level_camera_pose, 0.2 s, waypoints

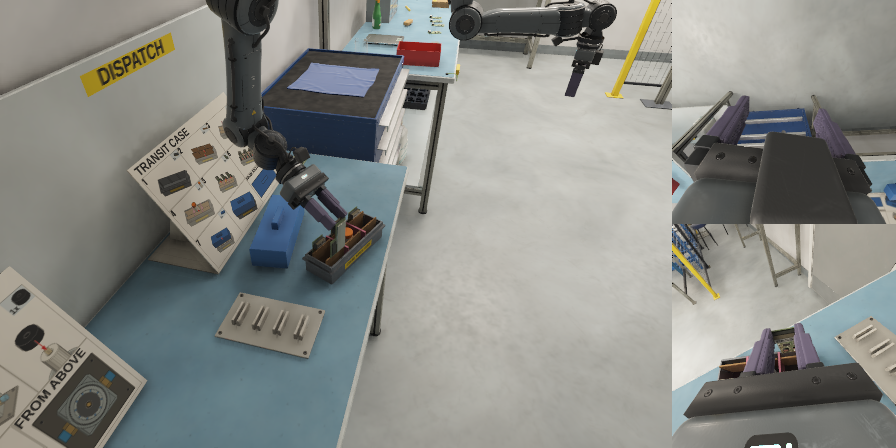R -6 554 690, 69 50 -52, -61 0 -79, 30. L 746 497 1277, 0 100 0, -50 0 -86, 94. Base. Camera 708, 0 64 77, 100 1 0
R499638422569550448439500421030 L686624569500600500450500414094 B500500500

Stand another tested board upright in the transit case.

R499640422569550448439500421025
